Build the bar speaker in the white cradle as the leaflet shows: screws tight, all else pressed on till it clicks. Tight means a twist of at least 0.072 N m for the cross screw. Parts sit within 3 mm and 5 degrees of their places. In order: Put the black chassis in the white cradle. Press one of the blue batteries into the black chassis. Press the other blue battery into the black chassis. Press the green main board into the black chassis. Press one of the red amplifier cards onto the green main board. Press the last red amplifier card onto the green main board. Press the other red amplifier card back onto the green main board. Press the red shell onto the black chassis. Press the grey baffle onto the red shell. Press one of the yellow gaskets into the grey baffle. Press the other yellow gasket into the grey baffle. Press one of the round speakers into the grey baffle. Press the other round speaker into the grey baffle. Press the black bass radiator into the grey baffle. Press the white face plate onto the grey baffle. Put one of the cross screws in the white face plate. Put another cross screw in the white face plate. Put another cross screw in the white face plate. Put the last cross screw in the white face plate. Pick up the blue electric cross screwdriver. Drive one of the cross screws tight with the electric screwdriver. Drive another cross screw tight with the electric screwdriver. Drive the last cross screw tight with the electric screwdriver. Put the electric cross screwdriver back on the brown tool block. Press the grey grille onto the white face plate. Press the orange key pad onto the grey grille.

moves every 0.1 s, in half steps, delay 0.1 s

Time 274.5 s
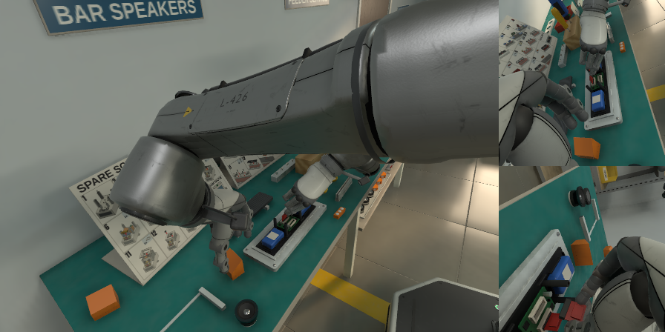C530 R514618399447575540438498422009t516533634i517569635m507547574r489544566e593557476 L481586336501600500470500405066t512490634i526408635m507408635r489456571e542504275

R505500497514500515500
R507500498514500515500
R506500500511500515500
R506500500511500515500
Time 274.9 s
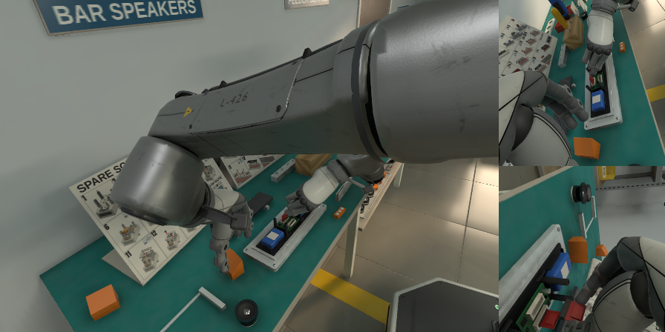C530 R514618399440565546438498422009t516533634i517569635m507547574r489544566e593561473 L481586335500600500470500405066t512490634i526408635m507408635r489456571e542504275

R506500500512502516500
R505500497512500516500e495508482
R504500498512500513500
R503500500511500512500
